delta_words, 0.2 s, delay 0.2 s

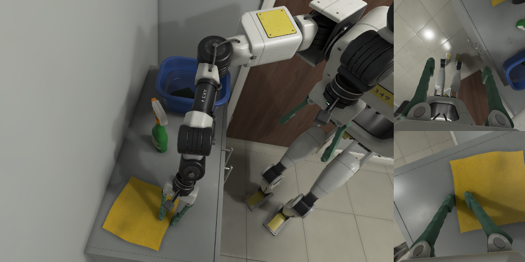R 11 841 253, -22 92 -33, -94 -10 33, 28. L 344 488 365, 0 100 0, -62 0 78, 124. Camera 861, 10 80 59, 99 -12 0

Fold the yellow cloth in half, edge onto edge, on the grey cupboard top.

R down 5 tipaway 0 close 10 L left 1
